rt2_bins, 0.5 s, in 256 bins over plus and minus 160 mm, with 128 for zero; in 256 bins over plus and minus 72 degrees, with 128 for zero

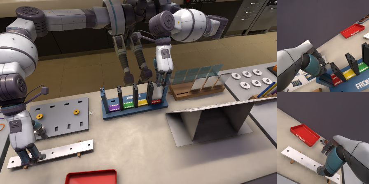R 821 -722 102, 3 0 -100, 98 -18 3, 59, tips 22 19 153, 30 98 155, 5 98 154. L 763 -170 183, 6 0 -100, -98 18 -6, 0, tips 22 -48 153, 30 -67 155, 6 -69 154. Camera 1136 -459 669, -57 27 -78, 40 91 2

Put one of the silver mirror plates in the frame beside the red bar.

0 128 128 128 128 128 128 128 128 128 128 128 128 128 128 128 128 128 129 112 128 128 128 255 128 128 128 128 128 128 128 128 128
